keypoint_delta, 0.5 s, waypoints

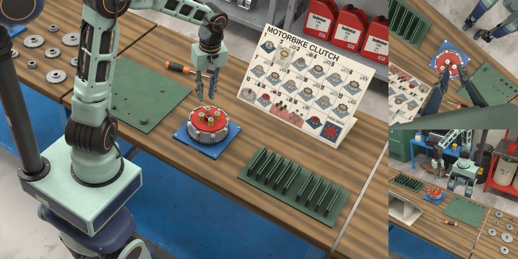R 83 1009 1126, 0 100 0, -95 0 -31, 26. Base. Camera 2113, 3 72 69, 100 -5 0

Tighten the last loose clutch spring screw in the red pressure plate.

done
